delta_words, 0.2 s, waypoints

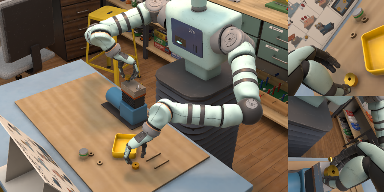R -60 761 1287, 0 100 0, 99 0 -13, 21, tips 14 23 104, 18 56 106, 3 56 105. L -23 907 966, 0 100 0, 88 0 47, 38, tips 12 -14 105, 17 -65 106, 3 -65 105. Base. Camera 1767, 0 55 83, 100 -1 0

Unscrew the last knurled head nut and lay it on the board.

R right 1 up 1 near 2 ccw 10 close 14t500501500i500501500m500501500 L right 0 tipaway 0 open 1t500500500i500500500m500500500
